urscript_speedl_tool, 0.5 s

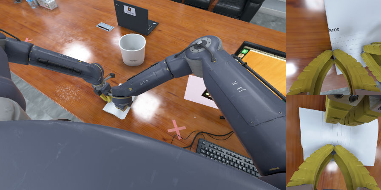R -113 709 348, -9 96 25, 46 -19 87, 0. L -211 715 390, 13 99 -7, 88 -15 -46, 0. Camera 718, 0 86 51, 100 0 0

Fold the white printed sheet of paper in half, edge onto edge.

speedl(in_tool([0.000, 0.000, 0.000, 0.00, 0.00, 0.00]), a=5) # right
rq_move(255) # right
speedl(in_tool([-0.084, 0.007, -0.047, 0.00, 0.00, 0.00]), a=5) # left
rq_move(255) # left
